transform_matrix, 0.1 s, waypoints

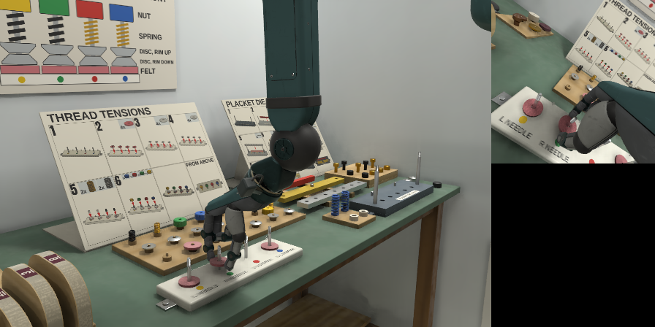R 521 139 37, 2 16 -99, 100 4 2, 17, tips 15 24 124, 15 69 125, 6 44 67. Camera -17 574 341, 72 -66 -20, -68 -74 0
matrix: -0.041 0.999 0.015 0.521 0.986 0.038 0.162 0.139 0.162 0.022 -0.987 0.037; gripper: 0.017; thumb: 0.015 0.024 0.124; index: 0.015 0.069 0.125; middle: 0.006 0.044 0.067

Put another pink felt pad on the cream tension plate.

matrix: -0.041 0.999 0.015 0.522 0.986 0.038 0.162 0.139 0.161 0.021 -0.987 0.033; gripper: 0.003; thumb: 0.015 0.029 0.123; index: 0.016 0.064 0.124
